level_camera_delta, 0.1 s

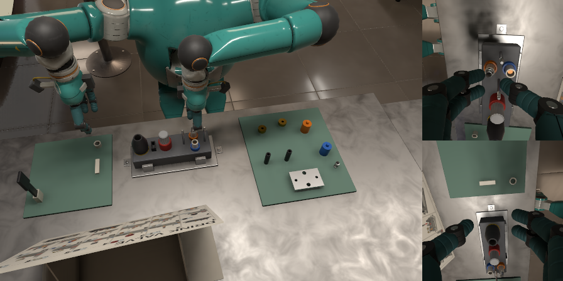R -292 615 493, 1 100 0, -14 0 99, 48, tips 0 -33 146, 12 32 146, -12 32 147. L -38 680 539, -4 100 5, 15 5 -99, 18, tips 0 18 146, 12 -18 146, -12 -17 147. Base. Camera 821, 1 82 57, 100 -1 0

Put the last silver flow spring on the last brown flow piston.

R500500500500500500501t500500500i500499500m500500500 L527494496500506500500t500500500i500500500m500500500 B500500500
